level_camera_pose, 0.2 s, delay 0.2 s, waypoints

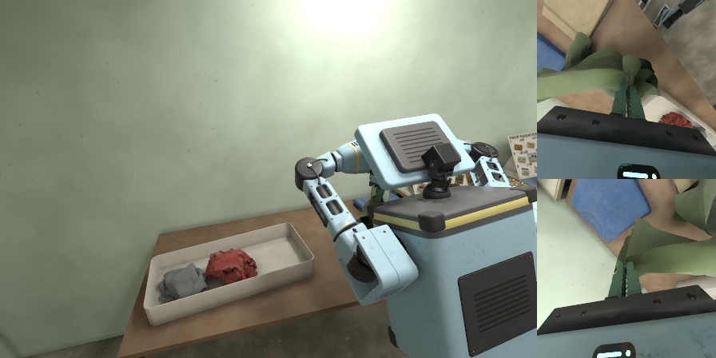R 531 524 1201, -9 89 45, -27 41 -87, 4. L 400 530 929, -3 100 9, -75 4 -66, 4. Base. Camera 906, -4 40 92, 100 9 0
R633631550491589545473541413004 L600632482497600509425504434004 B500500500

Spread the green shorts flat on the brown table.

R628637551492590543496543410000 L612639476499600505429503430000 B499500500
